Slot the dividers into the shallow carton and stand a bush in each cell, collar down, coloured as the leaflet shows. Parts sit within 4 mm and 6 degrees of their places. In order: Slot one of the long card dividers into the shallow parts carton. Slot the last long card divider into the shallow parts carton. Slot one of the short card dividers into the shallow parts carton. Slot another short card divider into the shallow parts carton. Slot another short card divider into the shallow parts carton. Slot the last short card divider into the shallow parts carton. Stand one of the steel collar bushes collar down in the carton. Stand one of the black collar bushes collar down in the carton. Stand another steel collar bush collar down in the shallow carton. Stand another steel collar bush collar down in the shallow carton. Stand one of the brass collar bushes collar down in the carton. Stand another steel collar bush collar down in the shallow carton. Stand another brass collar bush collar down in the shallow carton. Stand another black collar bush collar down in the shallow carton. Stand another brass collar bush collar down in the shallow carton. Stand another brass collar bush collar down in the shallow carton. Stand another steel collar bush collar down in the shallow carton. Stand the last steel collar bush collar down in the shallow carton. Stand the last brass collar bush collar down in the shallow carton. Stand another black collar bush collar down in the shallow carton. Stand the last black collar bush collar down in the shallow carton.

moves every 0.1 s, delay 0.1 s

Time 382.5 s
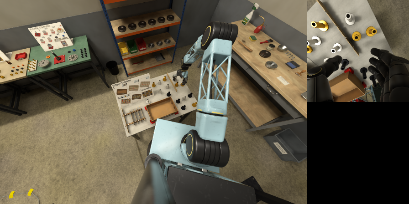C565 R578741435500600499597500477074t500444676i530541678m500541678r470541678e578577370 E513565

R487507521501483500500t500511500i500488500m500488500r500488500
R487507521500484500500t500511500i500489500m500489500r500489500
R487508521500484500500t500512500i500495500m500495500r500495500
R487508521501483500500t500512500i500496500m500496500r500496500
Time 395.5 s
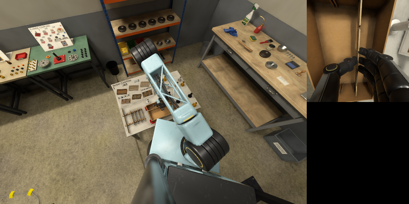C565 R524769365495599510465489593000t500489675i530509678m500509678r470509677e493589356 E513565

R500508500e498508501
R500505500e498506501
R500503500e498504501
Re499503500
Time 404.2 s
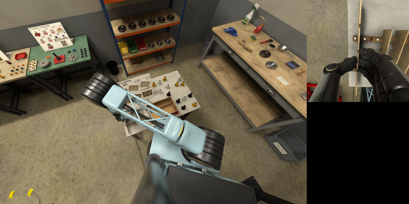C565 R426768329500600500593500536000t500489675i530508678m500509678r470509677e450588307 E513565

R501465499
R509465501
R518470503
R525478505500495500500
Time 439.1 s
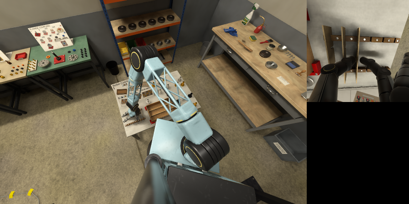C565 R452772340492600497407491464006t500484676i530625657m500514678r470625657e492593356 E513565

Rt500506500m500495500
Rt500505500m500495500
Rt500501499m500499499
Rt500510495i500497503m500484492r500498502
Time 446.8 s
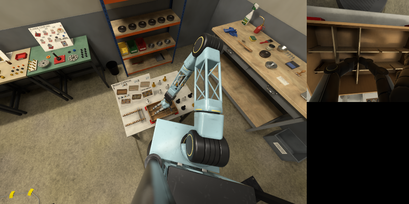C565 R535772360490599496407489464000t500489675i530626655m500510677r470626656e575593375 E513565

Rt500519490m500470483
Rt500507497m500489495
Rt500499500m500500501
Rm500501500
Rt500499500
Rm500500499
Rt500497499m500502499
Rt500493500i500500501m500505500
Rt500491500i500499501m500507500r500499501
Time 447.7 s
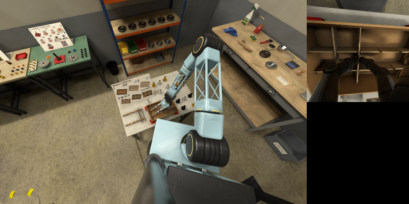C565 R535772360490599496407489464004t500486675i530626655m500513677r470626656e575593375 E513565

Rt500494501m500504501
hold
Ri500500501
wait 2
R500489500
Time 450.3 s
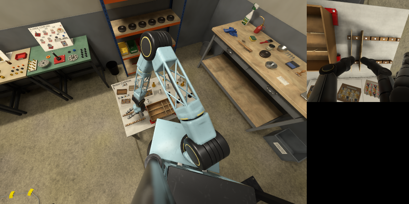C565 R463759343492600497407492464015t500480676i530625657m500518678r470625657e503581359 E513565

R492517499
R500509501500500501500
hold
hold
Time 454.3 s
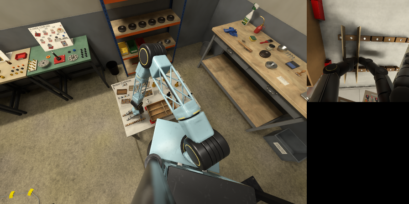C565 R461772344492600497407491464000t500489675i530627654m500508677r470626655e502594363 E513565

R500490499
R501479499
R501469499e497467488
R501465500e496461484
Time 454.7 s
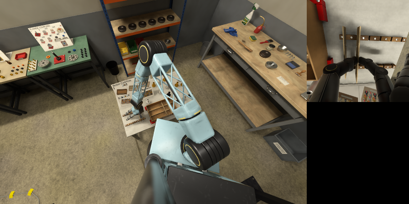C565 R461764343492600497407491464000t500489675i530628653m500508677r470626655e502586360 E513565

R504463500e500460484
R511465500499500500500e507462487
R523472501e516470494
R533482502e526481504
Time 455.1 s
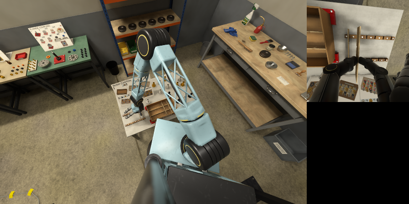C565 R466749344491600497407491464000t500489675i530628653m500508677r470626655e506570355 E513565

R539490503500500500500e536490512
R541495505e540496516
R540499506e541500516
R538501507499500501500e540503515
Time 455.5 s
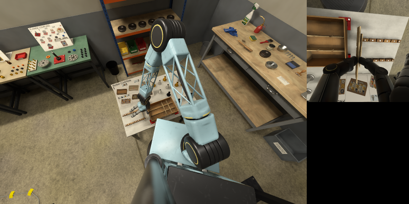C565 R483746346491600497407491464000t500489675i530628653m500508677r470626655e523568361 E513565

R537502507e539503513
R536502506e538503512
R535505505e538507511
R534508505e537510511
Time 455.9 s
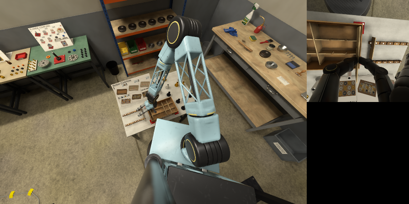C565 R498748348490599496407489464000t500489675i530628653m500508677r470626655e540570367 E513565

R525510503e529512510
R515510502e519512508
R506507501500501500500e509508504
Re503502501
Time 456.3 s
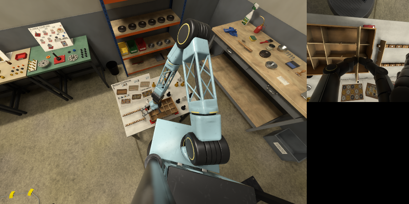C565 R506752349490599496407489464000t500489675i530628653m500508677r470626655e549574370 E513565

Re499499500
Re499499500
Re500500500
Re500500500
R500500500
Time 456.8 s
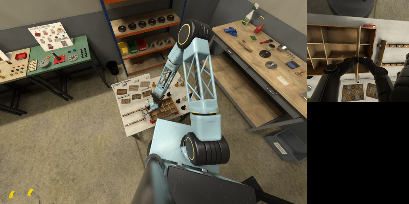C565 R506752349490599496407489465000t500489675i530628653m500508677r470626655e549574370 E513565

R500502501500499502500
R500504502500499503500
hold
R501501500500500501500
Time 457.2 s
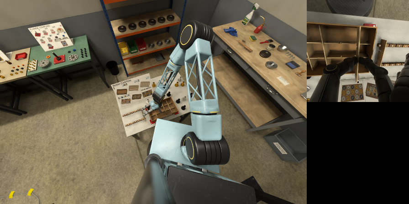C565 R505753350487599496408487464000t500489675i530628653m500508677r470626655e553577371 E513565

R499500499
hold
hold
R500500499
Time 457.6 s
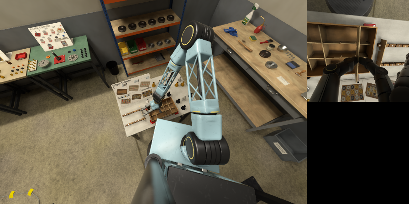C565 R506753350487599496408487464000t500489675i530628653m500508677r470626655e554577371 E513565

R499500498
R500502499
R501504500
R501505500
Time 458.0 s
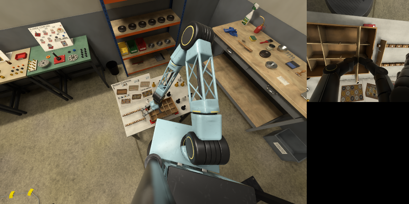C565 R506754350487599496408487464000t500489675i530628653m500508677r470626655e555578372 E513565

R500505499
R500504499
hold
hold
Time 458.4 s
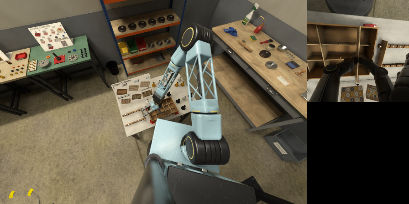C565 R506755349487599496408487464000t500489675i530628653m500508677r470626655e555580372 E513565

hold
R500503500
R500507500
R500510500
R500511500
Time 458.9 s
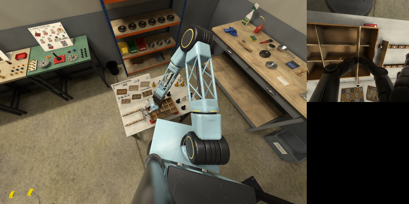C565 R506758349487599496408487464000t500489675i530628653m500508677r470626655e556583373 E513565

R500512500
R501511501
R501511500
R501511499
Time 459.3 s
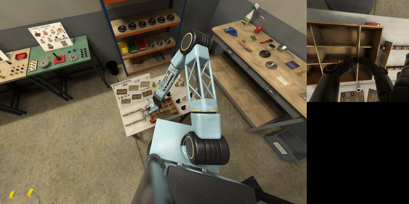C565 R506763349487599496408487464000t500489675i530628653m500508677r470626655e557589375 E513565

R501512499
R501513499
R500513499
R500511499e499512502
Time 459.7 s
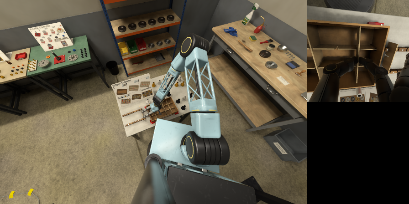C565 R506768349487599496408486464000t500489675i530628653m500508677r470626655e559595377 E513565

R500509499
R500506499
hold
hold
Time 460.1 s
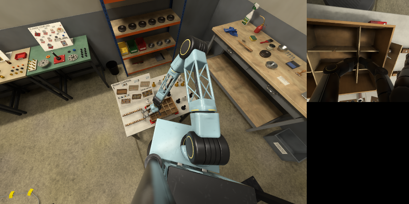C565 R505771349487599496408487464000t500489675i530628653m500508677r470626655e558598377 E513565

hold
Rt500513494i500499501m500479489
Rt500501500i500500499m500499500
Rt500499500i500500499m500501500
Ri500501499
Rt500499499m500500499
hold
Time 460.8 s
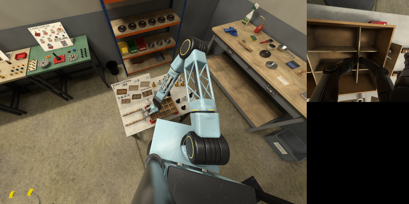C565 R506771349487599496408487464001t500487675i530628653m500511678r470626655e558598377 E513565

R500500500t500495500m500504500
Rt500492500i500498502m500507500r500499501
Rt500492501i500497503m500507500
Rt500496501i500497503m500504500
Rt500499501r500499501
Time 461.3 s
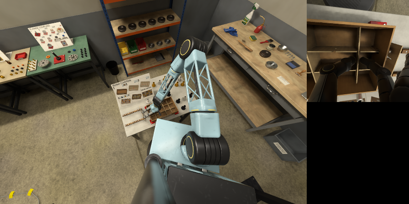C565 R506771349487599496408487464014t500480675i530627655m500517678r470626656e558598377 E513565

Ri500499502
Rt500501500
hold
hold
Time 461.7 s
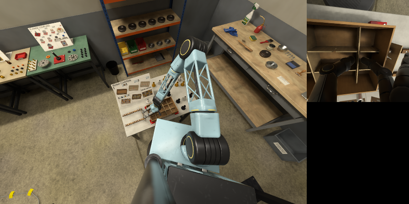C565 R506771349487599496408487464015t500480676i530625657m500518678r470625656e558598377 E513565

R501486501
R501473501
R501467501500503500500
R501471499499507500500
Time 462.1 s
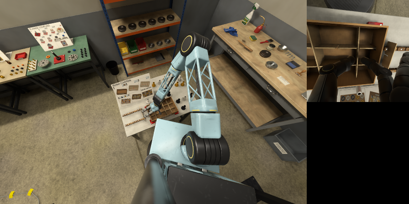C565 R506761350487599497407487465015t500480676i530624658m500518678r470625657e559588375 E513565

R500480499499513500500e511484496
R498489498500517500500e518499500
R497494498500519500500e522508502
R496495499500519500500e522511502
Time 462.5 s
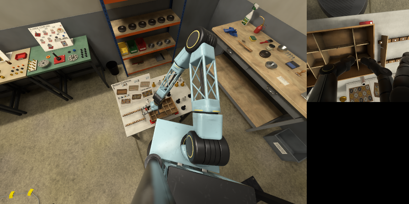C565 R505756349487599499402486488015t500480676i530624658m500518678r470625657e565586374 E513565

R495495499500519500500
R494495499500519500500
R494495499500519500500
R493496498500519500500
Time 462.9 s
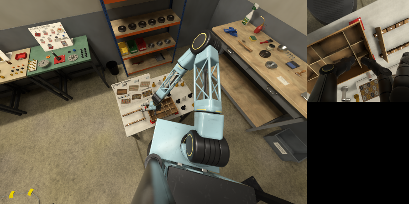C565 R503754349487599503402487517015t500480676i530624658m500518678r470625656e574591375 E513565

R492497498500519500500
R491496499500519499500
R491496499500519500500
R490496499500519500500
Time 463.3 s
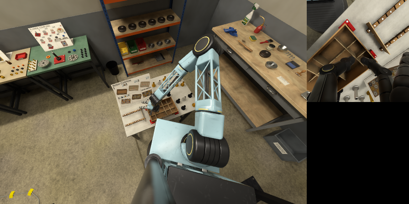C565 R499752349489599506411488544015t500480676i530624658m500518678r470625656e577597376 E513565

R491497499500519500500
R491497500500519500500
R491498499500519500500
R491499499500519500500
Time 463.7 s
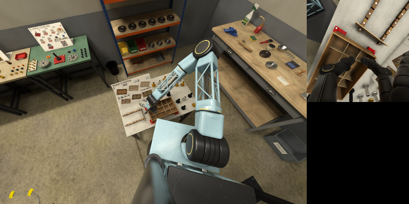C565 R496751348492599508427488568015t500480676i530624658m500518678r470625656e579603377 E513565

R490499499500519500500
R489498499500519500500
R489498499500518500500
R489500498500518500500
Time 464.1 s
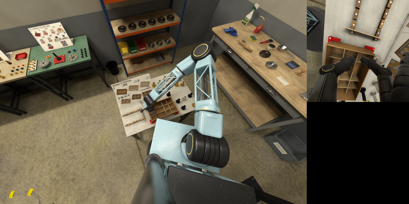C565 R491750348494599510450489586015t500480676i530624658m500518678r470625657e578609378 E513565

R489501499500519500500
R489501499500519500500
R488501499500519500500
R488501499500519500500
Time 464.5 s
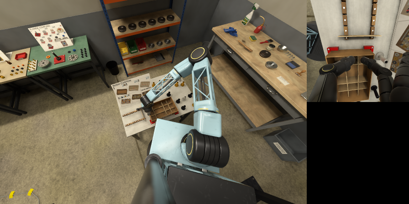C565 R486750348497599511476489596015t500480676i530624658m500518678r470625656e575616378 E513565

R488502499500519500500
R489502499500519500500
R490502499500519500500
R490502500500519500500
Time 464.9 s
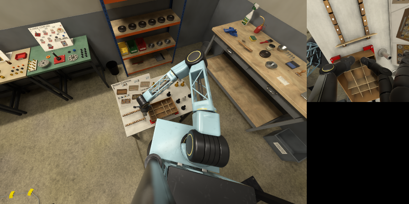C565 R482751348501599511505489599015t500480676i530624658m500518678r470625657e572622379 E513565

R489503500499518500500
R490504500500518500500e495518500
R491504500500519500500
R492505499500519500500
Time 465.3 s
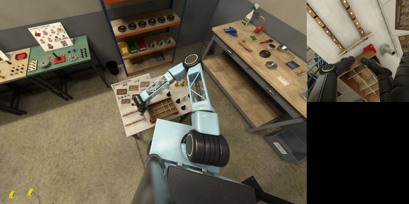C565 R478753348504599509533490594015t500480676i530624658m500518678r470625657e569629379 E513565

R492505499500519500500
R492505499500519500500
R493504500500519501500e498516498
R494504500500519501500e500517498
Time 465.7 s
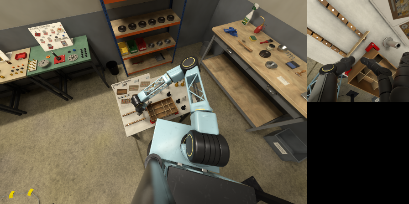C565 R475755347506600508558490581015t500480676i530624658m500518678r470625657e568635379 E513565

R495505499500519500500e499516498
R495506499500519500500e498516498
R495506500500519500500e500514498
R496506499500518501500e503518497
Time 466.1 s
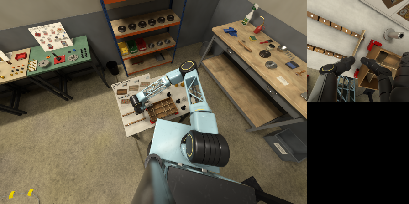C565 R472757347508600505579491560015t500480676i530624658m500518678r470625657e567642378 E513565

R498504499500514501500e512532493
R499504499500510500500e520550487
R500503500500508500500e522558481
R500502500501506500500e517549482
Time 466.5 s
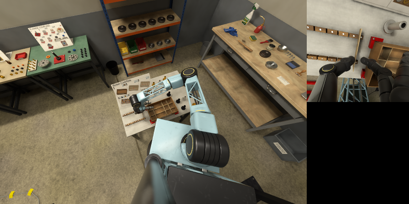C565 R471759347508600503589491546014t500480676i530624658m500518678r470625657e574661372 E513565

R500502500501504500500e510533487
Re504515494
hold
hold
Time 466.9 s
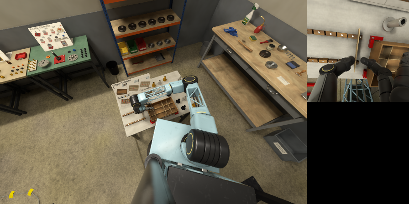C565 R472759347508600503590491542014t500480676i530624658m500518678r470625657e577669369 E513565

R500493500500499500500
R501484500500498500500
R500477501500496500500e501487505
R500474501500495500500e501486505
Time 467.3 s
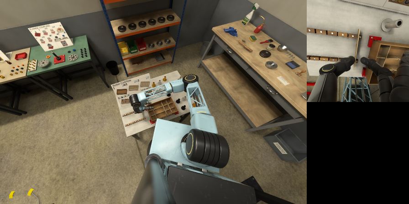C565 R472753347508600504589491545014t500480676i530624658m500518678r470625657e577665370 E513565

R500472500500494500500e500484505
R500473499500495500500e500484505
R500478499500496500500e499487504
R501486500
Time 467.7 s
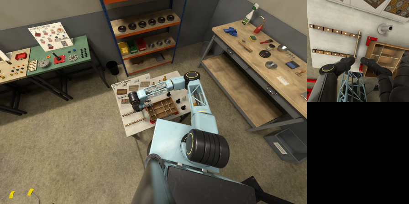C565 R471743347507600505585491552014t500480676i530624658m500518678r470625657e577659373 E513565

R501493501500499499500
R500498500
hold
hold
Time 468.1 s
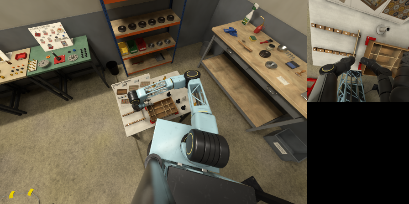C565 R472741347508600505585491552014t500480676i530624658m500518678r470625657e577658373 E513565

hold
R500500499
R500501497499499500500
R500502494498498500500e498497501
R501503491498497499500e495494503
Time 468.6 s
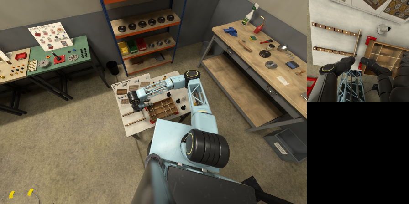C565 R472742346508600504584491554014t500480676i530624658m500518678r470625657e576658373 E513565

R501505488497497498500e491492504
R501506485496496497500e489491504
R502506484496496497500e488489504
R503507481496495497500e486487504
